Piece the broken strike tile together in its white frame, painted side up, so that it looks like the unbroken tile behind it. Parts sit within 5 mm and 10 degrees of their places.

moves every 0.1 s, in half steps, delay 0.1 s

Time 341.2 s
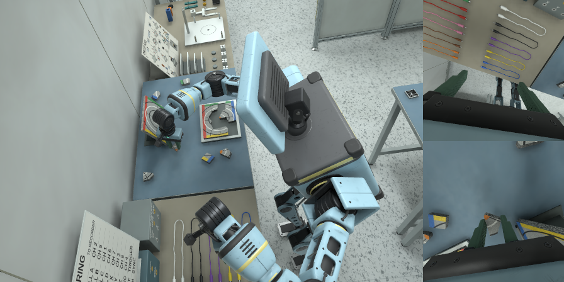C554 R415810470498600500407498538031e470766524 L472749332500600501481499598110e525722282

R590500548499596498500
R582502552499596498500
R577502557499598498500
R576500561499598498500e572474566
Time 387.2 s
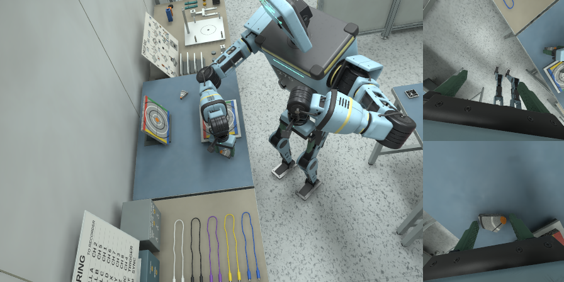C554 R468822461500600499407500536067e456773537 L540749420499600501435499576110e611721403

R500500500500500500460
R500500500500500500490
R500492500500500500490
R500476500500500500490
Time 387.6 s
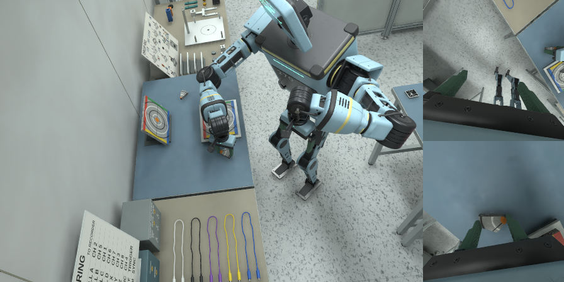C554 R468822461500600499407500536054e456773537 L540749420499600501435499576110e611721403

R497462510500490500500e488476507
R489454528500468500500
R483458549500444500500
R475472568500424500500
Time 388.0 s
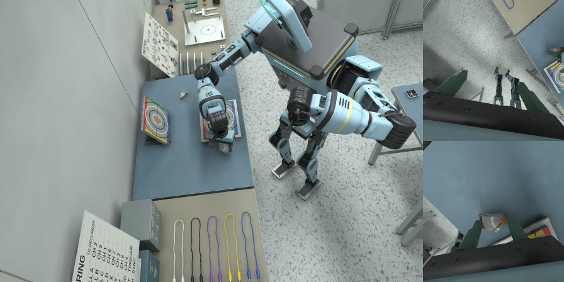C554 R467814465499600499402500519054e452768542 L540749420499600501435499576110e611722403

R473486573502412499500
R476492570502406499500
R478496564500406500500e476484566
R479498563500408500500
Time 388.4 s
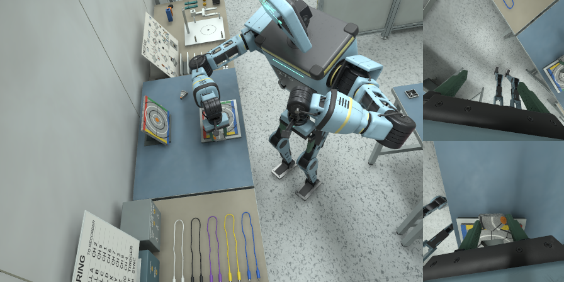C554 R462811481500600499411500454054e445765558 L540749420499600501435499576110e611722403

R479500563502408501500
R480500559502406501500
R480500559500406500500
R480500559500406500500
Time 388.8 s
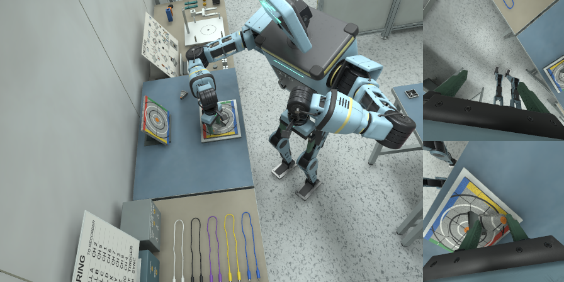C554 R457810494500600500464499407054e443764572 L540749420499600501435499576110e611722403

R479500561500408500500
R479502561500408500500e499484565
R478502564500408500500e502482570
R476502570502406501500e505486573
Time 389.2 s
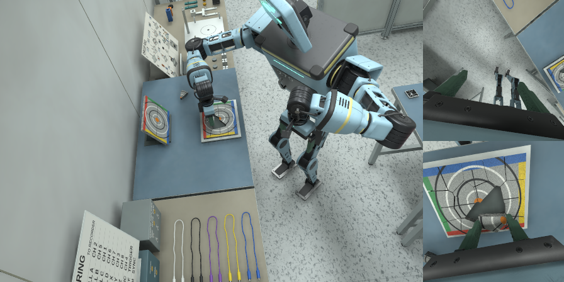C554 R453811508500600499533499406054e442761587 L540749420499600501435499576110e611721403

R476506570502414501500e509490572
R478508564500428500500
R481510555500444500500
R485510541500462500500
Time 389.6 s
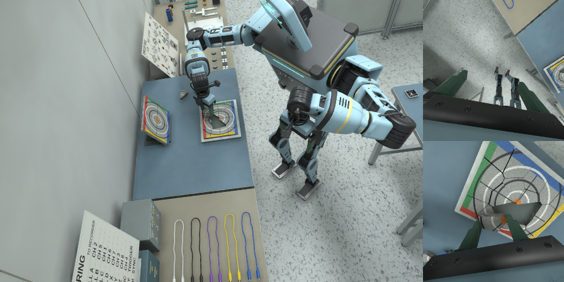C554 R448812523500600499581500441054e445759601 L540749420499600501435499576110e611721403

R490506526500478500500
hold
hold
hold
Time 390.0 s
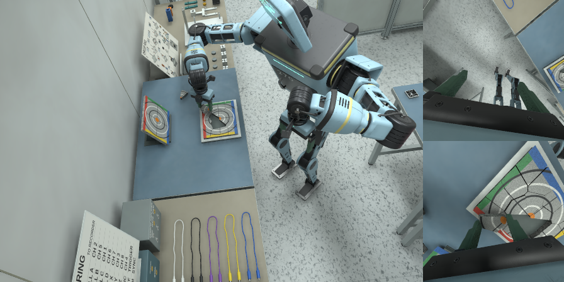C554 R446813528500600499588500453054e446759605 L540749420499600501435499576110e611721403

R500500500
hold
R503500497
R506502494
R506502494
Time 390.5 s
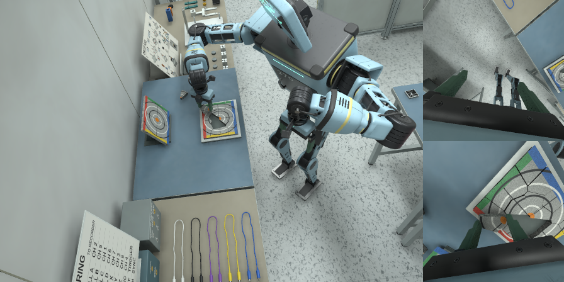C554 R446814527500600499588500453054e446759604 L540749420499600501435499576110e611721403

R506500494
R506498494500502500500
R504500493
R504500493
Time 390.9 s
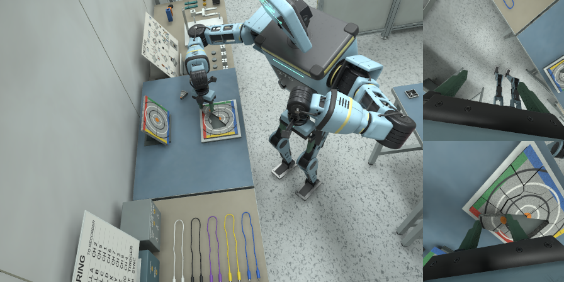C554 R448814526500600499588500452054e445759603 L540749420499600501435499576110e611721403

R506500494
R506498494500502500500
R506500494
R506500494
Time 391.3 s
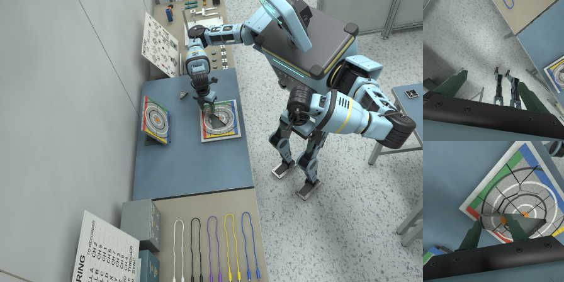C554 R449814524500600499587500451054e445760601 L540749420499600501435499576110e611721403

R506500494
R506498494500502500500
R506500494
R506500494
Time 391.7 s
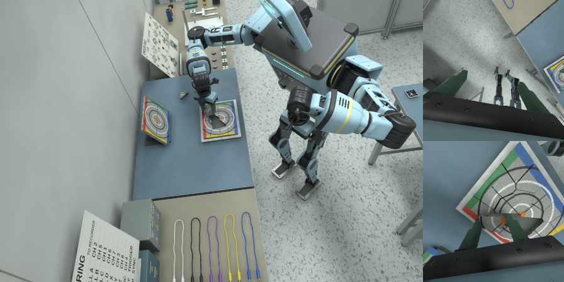C554 R450814523500600499587500450054e445760599 L540749420499600501435499576110e611721403

R506500494
R506498494500502500500
R506500494
R506500494
